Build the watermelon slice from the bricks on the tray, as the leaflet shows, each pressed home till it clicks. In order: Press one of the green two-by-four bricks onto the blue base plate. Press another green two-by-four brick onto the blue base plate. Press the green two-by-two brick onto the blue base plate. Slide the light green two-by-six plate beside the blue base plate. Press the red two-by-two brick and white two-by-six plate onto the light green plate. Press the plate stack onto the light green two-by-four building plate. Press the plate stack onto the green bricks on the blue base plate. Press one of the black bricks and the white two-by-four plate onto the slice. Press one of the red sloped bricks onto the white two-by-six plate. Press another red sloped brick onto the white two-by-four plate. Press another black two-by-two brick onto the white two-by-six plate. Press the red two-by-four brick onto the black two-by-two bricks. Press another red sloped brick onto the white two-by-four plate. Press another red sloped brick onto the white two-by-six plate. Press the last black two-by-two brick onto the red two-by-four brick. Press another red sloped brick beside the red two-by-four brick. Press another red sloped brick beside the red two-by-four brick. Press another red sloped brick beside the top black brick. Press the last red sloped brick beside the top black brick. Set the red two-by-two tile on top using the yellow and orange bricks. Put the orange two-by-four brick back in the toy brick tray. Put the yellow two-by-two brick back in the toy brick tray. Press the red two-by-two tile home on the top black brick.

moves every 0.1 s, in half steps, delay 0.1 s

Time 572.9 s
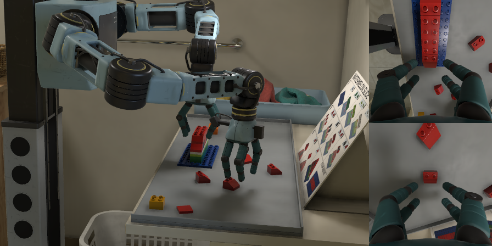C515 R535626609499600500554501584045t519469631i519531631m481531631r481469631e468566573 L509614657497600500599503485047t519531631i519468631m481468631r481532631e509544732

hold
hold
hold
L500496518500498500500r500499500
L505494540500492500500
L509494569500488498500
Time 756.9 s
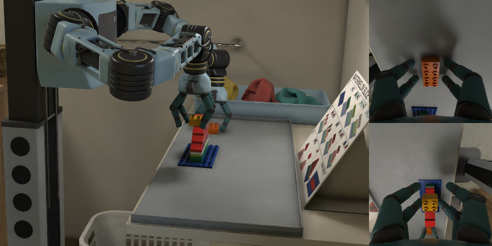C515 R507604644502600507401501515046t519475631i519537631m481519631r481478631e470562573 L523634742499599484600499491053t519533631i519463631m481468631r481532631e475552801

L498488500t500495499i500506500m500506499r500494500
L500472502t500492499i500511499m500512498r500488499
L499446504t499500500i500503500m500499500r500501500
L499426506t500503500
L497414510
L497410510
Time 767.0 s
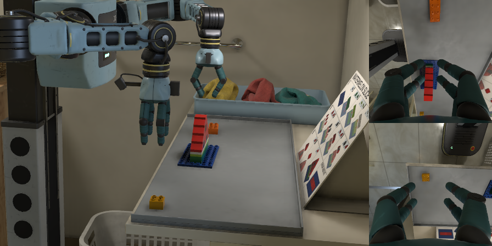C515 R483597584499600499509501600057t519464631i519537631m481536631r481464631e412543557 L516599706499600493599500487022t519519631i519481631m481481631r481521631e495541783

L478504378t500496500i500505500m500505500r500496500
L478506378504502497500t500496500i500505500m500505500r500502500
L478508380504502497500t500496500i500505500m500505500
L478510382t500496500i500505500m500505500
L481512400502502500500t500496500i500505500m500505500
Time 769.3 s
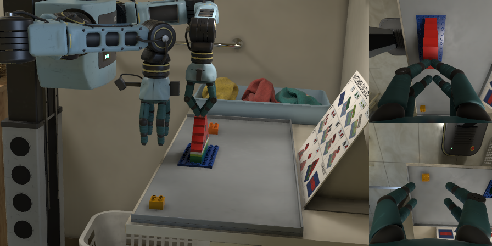C515 R483597584499600499509501600057t519464631i519537631m481536631r481464631e412543557 L509602666500600499599500484000t519506632i519493633m481497631r481512631e509540743

Lr500495500
Lr500494500
Lt500493497i500511495m500508496r500492496
Lt500485492i500522487m500520488r500481489
Lt500481489i500530481m500528482r500474483
Lt500475483i500538471m500535472r500465474
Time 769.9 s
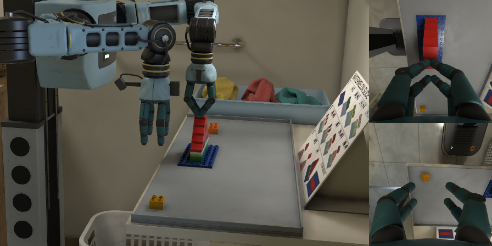C515 R483597584499600499509501600057t519464631i519537631m481536631r481464631e412543557 L509602666500600499599500484000t519504631i519494632m481496631r481507631e509540743

L498500502t500473481i500540466m500538468r500463470
L499504504m500537468
L499506504
L499510504
L498510502
L498510502
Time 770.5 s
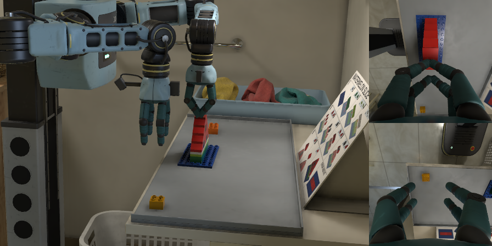C515 R483597584499600499509501600057t519464631i519537631m481536631r481464631e412543557 L509604666500600499599500484000t519503630i519494632m481497631r481506630e509541743

L498510502
L498510502
L498512502i500540467
L498516502
L498518502
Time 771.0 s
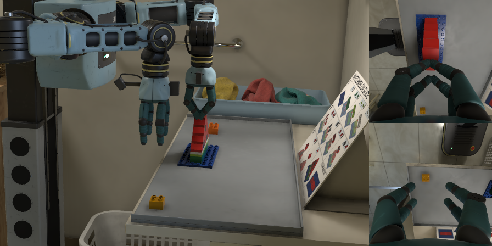C515 R483597584500600499509501600057t519464631i519537631m481536631r481464631e412543557 L509605666500600499599500484000t519504630i519495631m481497631r481506630e509541742

L498522502
L500522502498500500500
L500524502
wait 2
L500526502
L500528502
L500530502
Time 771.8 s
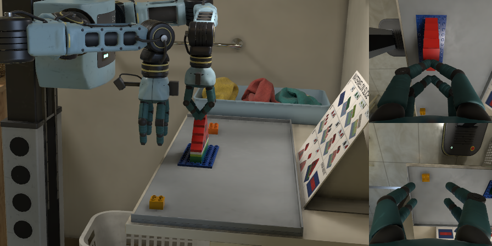C515 R483597584500600499508501600057t519464631i519537631m481536631r481464631e412543557 L509605666500600500599500484000t519504630i519496630m481497631r481506630e509542742

L500532502i500538469
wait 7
L502526502
L502520502
L502514502
L500506502
L500496502
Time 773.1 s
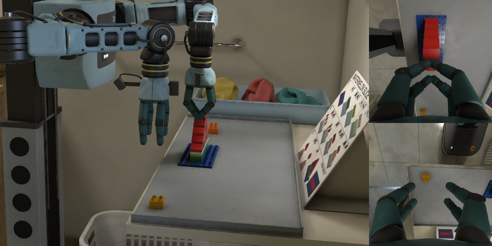C515 R483597584500600499509501600057t519464631i519537631m481536631r481464631e412543557 L509605666500600500599500484000t519504630i519496630m481497631r481506630e509542742

L500488502
L498478502i500539468
L496472503
L496478503
hold
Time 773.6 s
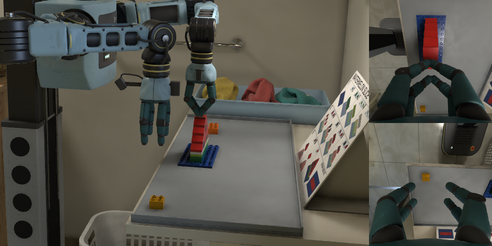C515 R484597584499600499509501600057t519464631i519537631m481536631r481464631e412543557 L509602666500600499599500484000t519504630i519495631m481497631r481506630e509540743

hold
hold
hold
hold
L500488516t500478486i500535473m500532474r500468476
L502478532t500499497i500512491m500509492r500490492
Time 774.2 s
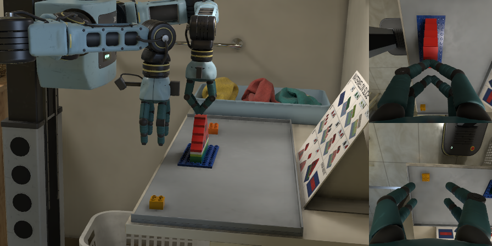C515 R483597584499600499509501600057t519464631i519537631m481536631r481464631e412543557 L509601666500600499599500484000t519504630i519495631m481497631r481506630e509540743

L508474561t500524502i500480500m500477501r500520501e492482560
L511476585t500530502i500467500m500465501r500531501
L516482605t500526502
L517486613t500518499
L517492617500498500500t500508499
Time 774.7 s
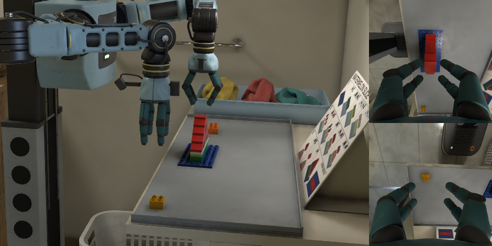C515 R483597584499600500508500600057t519464631i519537631m481536631r481464631e412543557 L511596678500600498599500485042t519530632i519471631m481472632r481529631e507537756

L517494617
L518494619
L520494618
L520494618
L519494616e436506581
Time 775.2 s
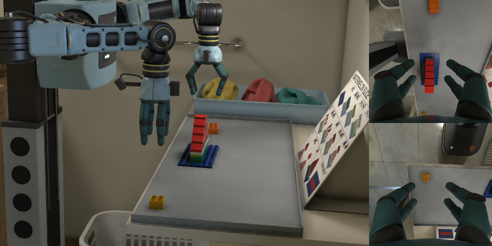C515 R483597584500600500509500600057t519464631i519537631m481536631r481464631e412543557 L515595702500600497599499485060t519537631i519462631m481462631r481537631e498539778

L520494618502498502500
L518494619
L516496619502498500500
L515496613
L513496595
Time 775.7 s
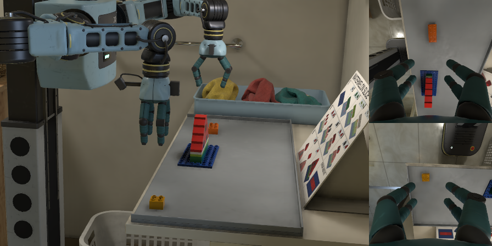C515 R483597584499600500509501600057t519464631i519537631m481536631r481464631e412543557 L520593726500600497599500486060t519537631i519462631m481462631r481537631e483541795

L510496573
L506498546
hold
hold
hold
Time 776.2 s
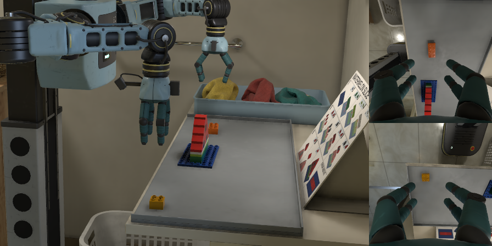C515 R483597584499600499509501600057t519464631i519537631m481536631r481464631e412543557 L522593740500600498599500487060t519537631i519462631m481462631r481537631e474544801

hold
R501502510502492498500
R507508521504484497500
R513514535503472496500
R518518546505464493500
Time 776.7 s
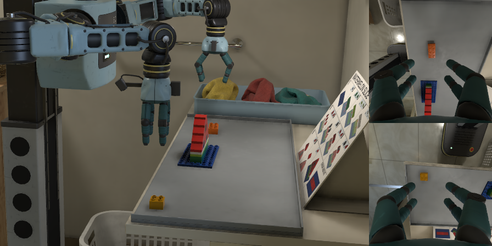C515 R484597586500600501503499600057t519464631i519537631m481536631r481464631e413544557 L522593741500600498599500487060t519537631i519462631m481462631r481537631e474544801

R519520554505458491500
R520522558507454491500
R520522558507454491500
R522524560507454491500
R522524558507454491500
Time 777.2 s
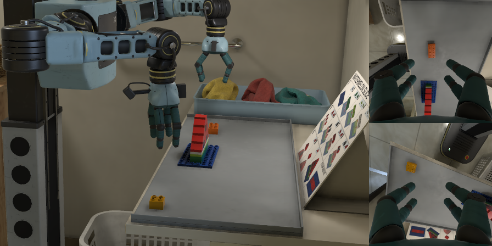C515 R489602597505600505472496596057t519464631i519537631m481536631r481464631e419547555 L522593741500600498599500486060t519537631i519462631m481462631r481537631e474544801

R522524558507452491500
R522524558507452491500
R522522560507454491500
R522522558507454491500e549520504
R522522558507454491500
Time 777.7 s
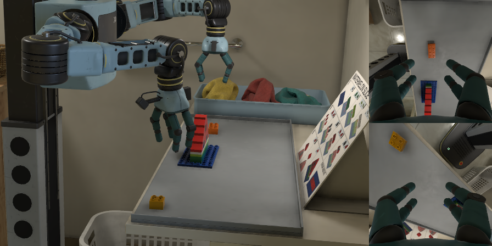C515 R494607610508599512441495581057t519464631i519537631m481536631r481464631e429552555 L522593741500600498599500486060t519537631i519462631m481462631r481537631e474544801

R523522555507454491500
R523524555507454491500
R523524555507454491500
R523524555507454491500
R522522558507454491500
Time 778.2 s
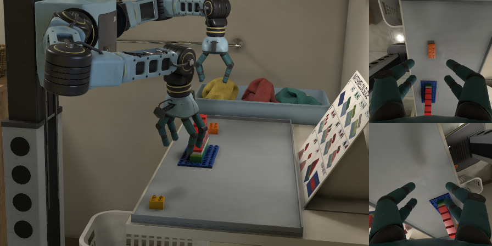C515 R500612622508598519418495556057t519464631i519537631m481536631r481464631e440557557 L522593741500600498599500486060t519537631i519462631m481462631r481537631e474543801

R522522558507454491500
R522522558507454491500
R521522556507456491500
R516518548505462493500
R513514537505470493500
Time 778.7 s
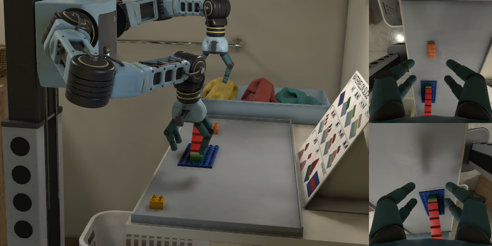C515 R505617634505596526403498526057t519464631i519537631m481536631r481464631e450563561 L522593741500600498599500486060t519537631i519462631m481462631r481537631e474543801

R507508521503482496500
hold
hold
hold
hold
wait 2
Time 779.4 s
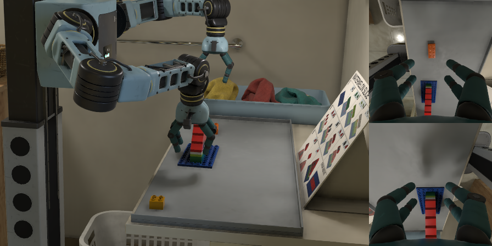C515 R506619638505596529401500516057t519464631i519537631m481536631r481464631e454566563 L522593741500600498599500487060t519537631i519462631m481462631r481537631e474543801

hold
R500498498
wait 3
R496488484496500501500
R496472466494500501500
R494452442490500501500
R492438424486500502500
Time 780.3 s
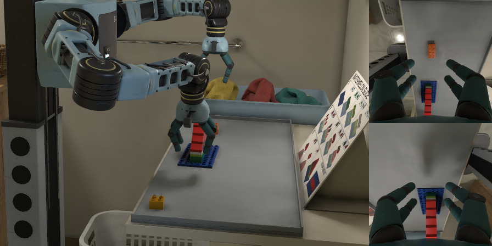C515 R506617635505596527401500516057t519464631i519537631m481536631r481464631e453565563 L522593741500600498599500486060t519537631i519462631m481462631r481537631e474543801

R490428412482500502500
R488426407482500502500
R489424403480500505500
R489426405482498504500
R491434418484498504500
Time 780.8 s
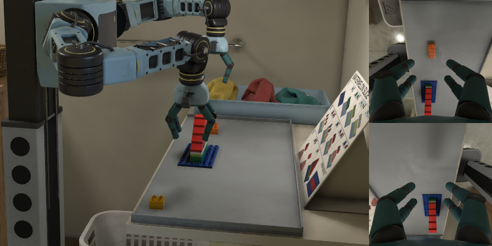C515 R505603618504599516401501516057t519464631i519536631m481536631r481464631e445557558 L522593741500600498599500487060t519537631i519462631m481462631r481537631e474543801

R492448437488500504500
R493468463492500501500
R495484480494500501500
hold
hold
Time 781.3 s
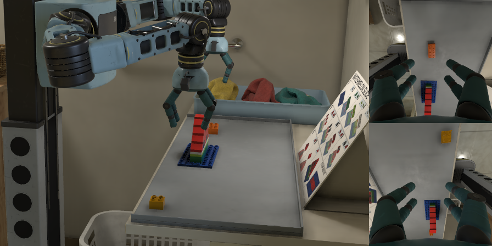C515 R504593605502600509401501516057t519464631i519536631m481536631r481463631e440553557 L522593741500600498599500487060t519537631i519462631m481462631r481537631e474543801

hold
hold
hold
hold
hold
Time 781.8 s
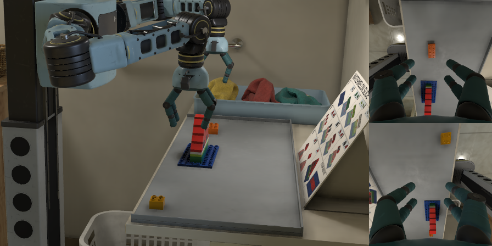C515 R504593605502600508401501515057t519464631i519536631m481536631r481463631e441553557 L522593741500600498599500486060t519537631i519462631m481462631r481537631e474543801

hold
hold
hold
hold
hold
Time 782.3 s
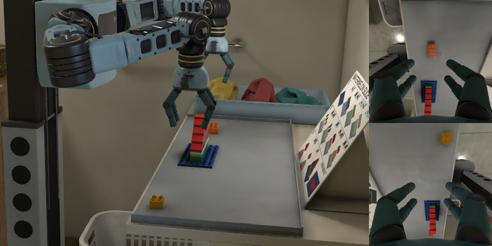C515 R504593605502600508401500515057t519464631i519536631m481536631r481464631e441553557 L522593741500600498599500486060t519537631i519462631m481462631r481537631e474543801

done
